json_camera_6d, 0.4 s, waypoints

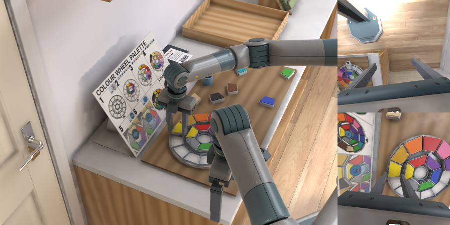R 32 63 1758, 2 73 68, 90 29 -34, 47. L 140 210 1188, 3 73 68, -38 64 -67, 128. Base. Camera 1302, -3 -73 -68
{"right": {"position": [0.032, 0.063, 1.758], "rotation": [0.445, -0.621, 0.645, 0.895, 0.290, -0.338], "gripper": 0.047}, "left": {"position": [0.140, 0.210, 1.188], "rotation": [0.926, 0.239, -0.294, -0.377, 0.640, -0.669], "gripper": 0.128}, "base": [0.000, 0.000, 0.000]}

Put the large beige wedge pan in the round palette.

{"right": {"position": [0.077, -0.050, 1.853], "rotation": [0.591, -0.563, 0.578, 0.806, 0.389, -0.445], "gripper": 0.056}, "left": {"position": [0.140, 0.210, 1.188], "rotation": [0.926, 0.239, -0.294, -0.377, 0.640, -0.669], "gripper": 0.128}, "base": [0.000, 0.000, 0.000]}
